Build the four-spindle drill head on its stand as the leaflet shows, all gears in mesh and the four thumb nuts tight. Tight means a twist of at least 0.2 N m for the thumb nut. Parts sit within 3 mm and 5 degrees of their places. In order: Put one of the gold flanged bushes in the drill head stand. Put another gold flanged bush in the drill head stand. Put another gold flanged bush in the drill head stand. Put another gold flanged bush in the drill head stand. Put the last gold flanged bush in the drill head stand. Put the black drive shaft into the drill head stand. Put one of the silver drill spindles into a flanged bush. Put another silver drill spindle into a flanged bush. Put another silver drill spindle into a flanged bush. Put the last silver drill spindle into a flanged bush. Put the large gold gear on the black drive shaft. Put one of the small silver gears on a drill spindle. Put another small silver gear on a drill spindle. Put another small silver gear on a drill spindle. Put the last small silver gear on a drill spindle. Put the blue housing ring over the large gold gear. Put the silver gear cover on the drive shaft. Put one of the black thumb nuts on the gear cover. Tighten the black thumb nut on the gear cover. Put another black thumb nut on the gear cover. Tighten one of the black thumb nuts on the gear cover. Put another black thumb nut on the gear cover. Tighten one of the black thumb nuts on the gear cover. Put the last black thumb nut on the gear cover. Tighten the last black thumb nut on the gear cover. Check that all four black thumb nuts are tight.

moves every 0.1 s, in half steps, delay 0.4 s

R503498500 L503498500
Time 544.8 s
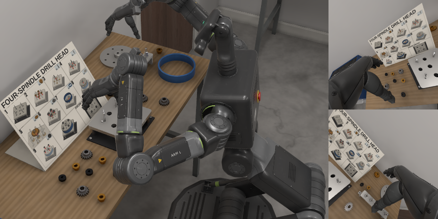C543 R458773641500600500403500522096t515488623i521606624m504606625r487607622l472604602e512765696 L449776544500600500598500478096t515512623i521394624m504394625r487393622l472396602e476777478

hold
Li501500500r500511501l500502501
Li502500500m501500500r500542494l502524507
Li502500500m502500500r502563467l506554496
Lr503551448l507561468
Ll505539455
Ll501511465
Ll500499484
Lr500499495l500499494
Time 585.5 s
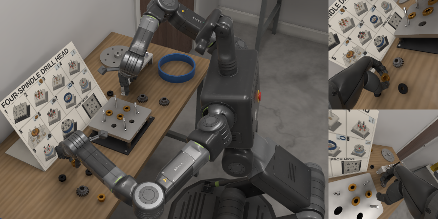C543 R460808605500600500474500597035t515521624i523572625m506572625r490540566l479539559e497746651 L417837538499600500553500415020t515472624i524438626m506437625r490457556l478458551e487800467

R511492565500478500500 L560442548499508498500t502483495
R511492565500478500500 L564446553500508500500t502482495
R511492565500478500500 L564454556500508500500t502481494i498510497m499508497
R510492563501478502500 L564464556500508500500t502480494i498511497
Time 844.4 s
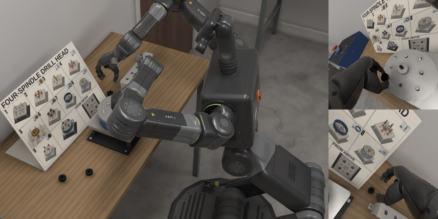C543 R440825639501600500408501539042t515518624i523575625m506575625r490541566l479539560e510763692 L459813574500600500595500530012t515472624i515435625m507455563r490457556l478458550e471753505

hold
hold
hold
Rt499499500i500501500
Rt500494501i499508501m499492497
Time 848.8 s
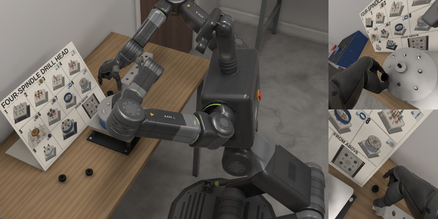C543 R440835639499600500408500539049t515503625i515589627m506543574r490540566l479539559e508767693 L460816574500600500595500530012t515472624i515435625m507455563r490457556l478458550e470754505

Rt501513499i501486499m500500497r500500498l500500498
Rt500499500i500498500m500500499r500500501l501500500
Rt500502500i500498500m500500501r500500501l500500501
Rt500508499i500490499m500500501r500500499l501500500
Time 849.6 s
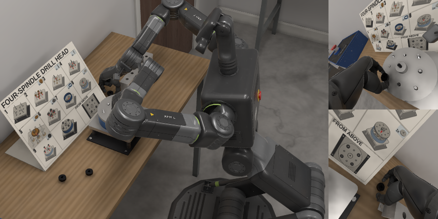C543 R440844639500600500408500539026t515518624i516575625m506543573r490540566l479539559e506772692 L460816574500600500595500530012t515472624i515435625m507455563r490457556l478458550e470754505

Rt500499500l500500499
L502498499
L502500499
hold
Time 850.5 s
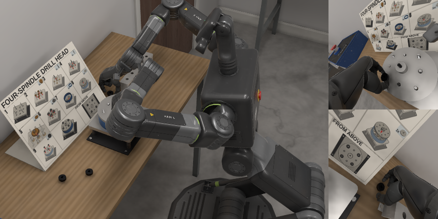C543 R440844639500600500408500539024t515520624i515574625m506543574r490540566l479539559e506772692 L460816574500600500595500530012t515472624i515435625m507455563r490457556l478458550e470754505

L501500502
L501500502
L502498499
hold
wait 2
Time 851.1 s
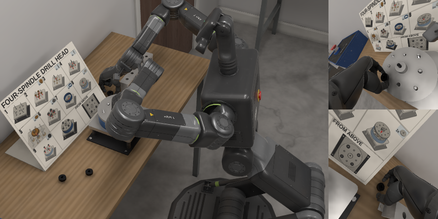C543 R440844639500600500408500539024t515520624i515574625m506543574r490540566l479539559e506772692 L460817574500600500595500530012t514472624i515435625m507455563r490457556l478458550e470754506

hold
hold
R502500499 L503498500
R500502497
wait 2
Rt500502500i500498500
Rt500505500i500496500
Ri500496500
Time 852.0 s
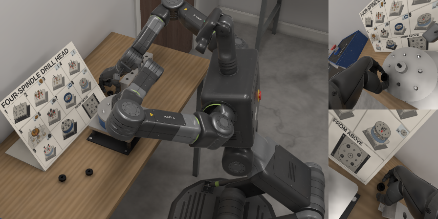C543 R440844639500600500408500539024t515520624i515574625m506543574r490540566l479539559e506772692 L460816574500600500595500530012t515472624i515435625m507455563r490457556l478458550e470754506

Rt500504500i500496500
Rt500503500i500496500
Rt500503500i500496500
Rt500503500i500496500
Rt500503500i500496500
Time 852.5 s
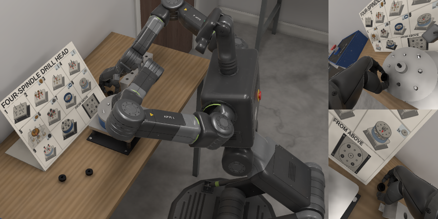C543 R440844638500600500408500539018t515524624i515571625m506543574r490540566l479539559e506772692 L460816574500600500595500530012t515472624i515435625m507455563r490457556l478458550e470754506

Rt500503500i500495500
Rt500499500i500499500
Rt500504499i500495499m500500499r500500499
Rt500509498i501491497m500500497r500500497l500500497
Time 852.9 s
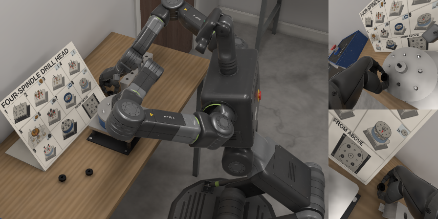C543 R440844638500600500408500539013t515527624i515567625m506543574r490540566l479539559e506772692 L460816574500600500595500530012t515472624i515435625m507455563r490457556l478458550e470754506

Rl501500497
Rt501510498i501490498m500500497r500500497
Ri501491498m500500497r500500497l501501498
Rm500500497l500500498
Rm500500497r500500497l500500498
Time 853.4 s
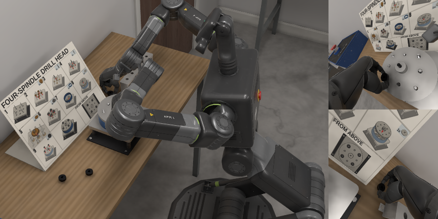C543 R440844638500600500408500539011t515528624i515565625m506543572r490540564l479539558e506772692 L460816574500600500595500530012t515472624i515435625m507455563r490457556l478458550e470754506

Rm500500497r500500497l500500498
hold
Rm500500497r500501497l500501498
hold
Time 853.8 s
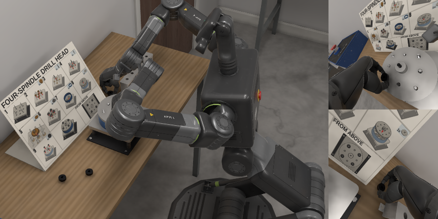C543 R440844638500600500408500539011t515528624i515565625m506544569r490540561l479539555e506772692 L460816574500600500595500530012t515472624i515435625m507455563r490457556l478458550e470754506

hold
Rm500501498r500501499l500501499
Lt500500499i500500499m500500502r500500501l500500501
Lt500505500i500495500m500500503r500501502l500501502
Rr499501499 Lr500501503
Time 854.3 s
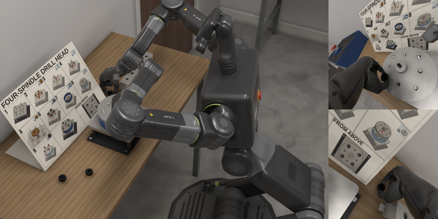C543 R440844638500600500408500539011t515528624i515565625m506544565r490541557l479540552e506772692 L460816574500600500595500530012t515472624i515435625m507455563r490457556l478458550e470754506

Lt501503500i499497500m500500502l501501502
Lm500500502r500500502l501500502
Lt502500500
Lt501498500i500502500m500500502r500500501
Lt501493499i501507499r500500501l500500501
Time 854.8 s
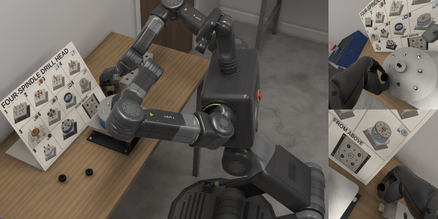C543 R440844638500600500408500539011t515528624i515565625m506545563r490542556l478541551e506772692 L460817574500600500595500530018t514476624i515431625m507455566r490458558l478459552e470754506

Lt501488498i502512498
Lt500488498i502513498m500500501
Lt497490498r500500501
Lt496490498i502511498
Lt496490498i504511497m500500501
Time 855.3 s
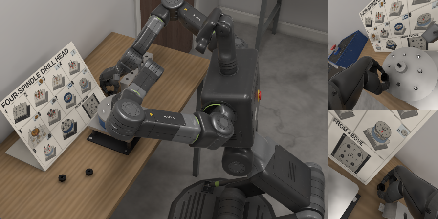C543 R440844638500600500408500539011t515528624i515565625m506545563r490542556l478541551e506772692 L460817574500600500595500530013t516472624i515433625m507456568r490458560l478459554e470754506

Lt495489498i505512497l500500501
Lt495487498i505512497
Lt496486498i504513497
Lt497486498i503513497
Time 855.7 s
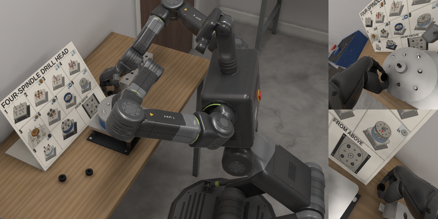C543 R440844638500600500408500539011t515528624i515565625m506545563r490542556l478541551e506772692 L460816574500600500595500530011t514471624i516435625m507456569r490458561l478459555e470754506

Lt499486498i502513497
Li500513496
Lt495499500i503501500
R502498499 Lt495502500i504498500
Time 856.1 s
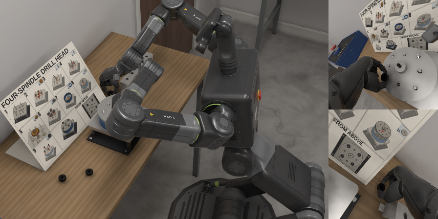C543 R440844638500600500408500539011t515528624i515565625m506545563r490542556l478541551e506772692 L460816574500600500595500530007t506469624i524437626m507456570r490458561l478459556e470754506

Lt497504500i502496500
Lt504507500i497493500
Lt512508500i489492500
Lt516507500i484493500
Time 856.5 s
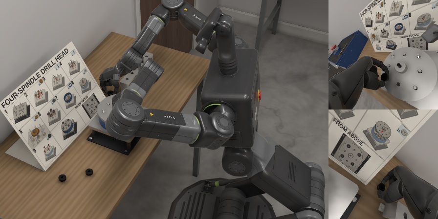C543 R440844638500600500408500539011t515528624i515565625m506545563r490542556l478541551e506772692 L460816574500600500595500530003t500466624i530441625m507456570r490458561l478459556e470754506

Lt514503500i488498500
Lt507497499i494504499
Lt503491498i500510498
Lt500488498i501512498
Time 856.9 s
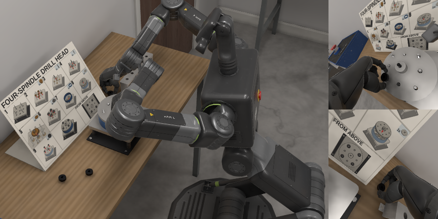C543 R440844638500600500408500539011t515528624i515565625m506545563r490542556l478541551e506772692 L460817574500600500595500530014t506473625i524433625m507456570r490458561l478459556e470754506

Lt498490498i502511498
Lt497490498
Lt496490497i503511497
Lt496489498i504511497
Lt496488498i505512497
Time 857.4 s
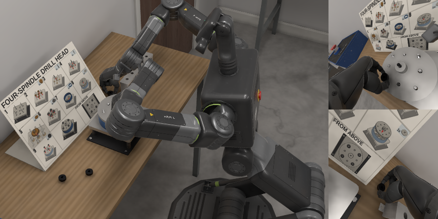C543 R440844638500600500408500539011t515528624i515565625m506545563r490542556l478541551e506772692 L460817574500600500595500530012t516471624i515434625m507456570r490458561l478459556e470754506

Lt496487498i505513497
Lt497486498i504513497
Lt498486498i502513497
Lt500486498i500513496
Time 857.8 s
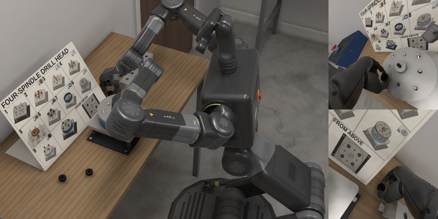C543 R440844638500600500408500539011t515528624i515565625m506545563r490542556l478541551e506772692 L460816574500600500595500530011t512471624i518435625m507456570r490458561l478459556e470754506

Lt496498500i503502500
Lt495501500i504499500
Lt495502500i503498500
Lt501505500i499495500
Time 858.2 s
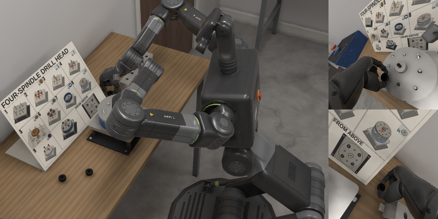C543 R440844638500600500408500539011t515528624i515565625m506545563r490542556l478541551e506772692 L460816574500600500595500530005t504467624i527439625m507456570r490458561l478459556e470754506

Lt509508500i492492500
Lt516508500i486492500
Lt516506500i486495500
Lt510500499i492501499
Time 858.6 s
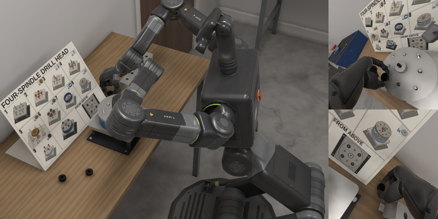C543 R440844638500600500408500539011t515528624i515565625m506545563r490542556l478541551e506772692 L460817574500600500595500530005t498467624i531440625m507456570r490458561l478459556e470754506

Lt504493499i497508499
Lt501488498i501512498
Lt498489498i501512498
Lt497490498
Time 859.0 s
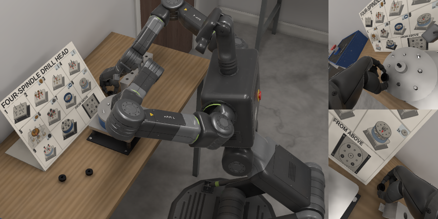C543 R440844638500600500408500539011t515528624i515565625m506545563r490542556l478541551e506772692 L460817574500600500595500530017t512475625i518431625m507456570r490458561l478459556e470754506

Li502511497
Lt496489497i504511497
Lt495488498i505512497
Lt495487498i506512497
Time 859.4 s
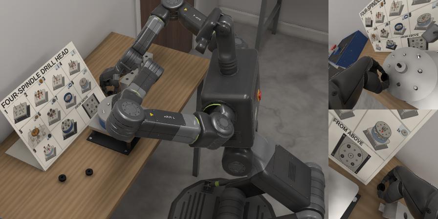C543 R440844638500600500408500539011t515528624i515565625m506545563r490542556l478541551e506772692 L460816574500600500595500530011t516471624i515435625m507456570r490458561l478459556e470754506

Lt496486498i505513497
Lt497486498i503514497
Lt499486498
Lt496497500i503503500
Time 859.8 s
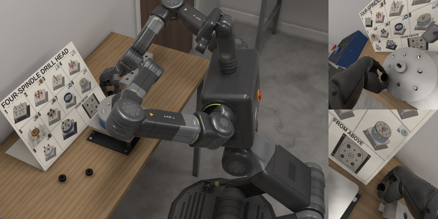C543 R440844638500600500408500539011t515528624i515565625m506545563r490542556l478541551e506772692 L460816574500600500595500530011t511471624i519435625m507456570r490458561l478459556e470754506

Lt496500500i504500500
Lt495502499i505499499
Lt498503499i501497499
Lt505507500i495493500
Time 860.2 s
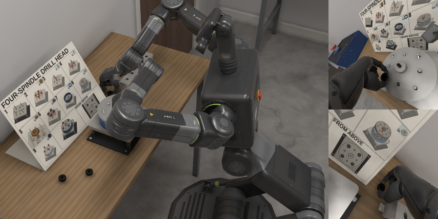C543 R440844638500600500408500539011t515528624i515565625m506545563r490542556l478541551e506772692 L460816574500600500595500530004t503467624i527440626m507456570r490458561l478459556e470754506

Lt513509500i487491500
Lt516507500i484493500
Lt512502500i489499500
Lt507495499i496505499
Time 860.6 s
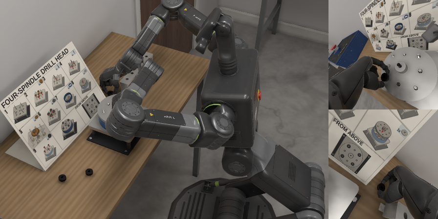C543 R440844638500600500408500539011t515528624i515565625m506545563r490542556l478541551e506772692 L460817574500600500595500530005t498467624i532439625m507456570r490458561l478459556e470754506

Lt503489498i501511498
Lt501488498i501513498
Lt498490498i501512498
Lt497490498i502511498
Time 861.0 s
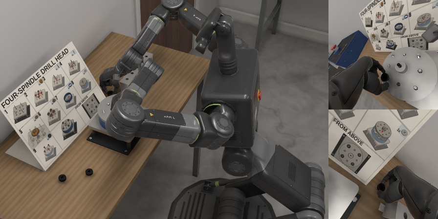C543 R440844638500600500408500539011t515528624i515565625m506545563r490542556l478541551e506772692 L460817574500600500595500530018t514475624i516430625m507456570r490458561l478459556e470754506

Lt496489498i504511497
Lt496488498i505512497
L502500499t495487498i505512497
Lt496486498i504513497
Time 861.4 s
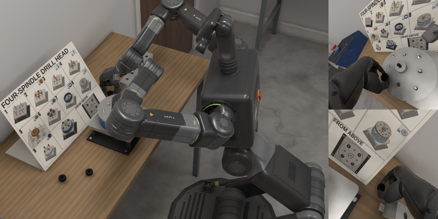C543 R440844638500600500408500539011t515528624i515565625m506545563r490542556l478541551e506772692 L460816574500600500595500530012t515472624i515434625m507456570r490458561l478459556e470754506

Lt497486498i503513497
Lt499486498i502513497
Lt501486498i500513497
Lt496498500i503502500
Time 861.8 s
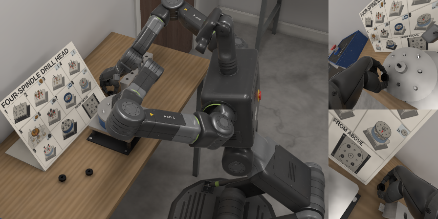C543 R440844638500600500408500539011t515528624i515565625m506545563r490542556l478541551e506772692 L460816574500600500595500530009t508470625i522436626m507456570r490458561l478459556e470754506

Lt495501500i505498500
Lt496503500
Lt502506499i498494499
Lt510508500i490492500
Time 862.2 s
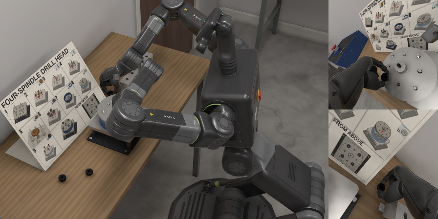C543 R440844638500600500408500539011t515528624i515565625m506545563r490542556l478541551e506772692 L460816574500600500595500530002t501466624i528441626m507456570r490458561l478459556e470754506

Lt516508500i484492500
Lt515505500i487496500
Lt509499499i493502499
Lt504492498i499509498
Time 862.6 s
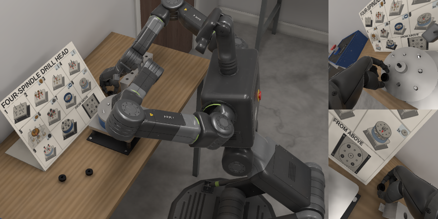C543 R440844638500600500408500539011t515528624i515565625m506545563r490542556l478541551e506772692 L460817574500600500595500530008t499469624i530437625m507456570r490458561l478459556e469755506

Lt501488498i501513498
Lt498489498i501512498
hold
Lt497489498i503511497
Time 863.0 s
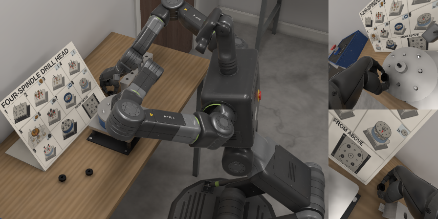C543 R440844638500600500408500539011t515528624i515565625m506545563r490542556l478541551e506772692 L460817574500600500595500530015t515474624i515432625m507456570r490458561l478459556e469755506

Lt496488498i504511497
Lt495487498i505512497
Lt495486498i505512497
Lt497486498i505513497
Lt498485498i503513497
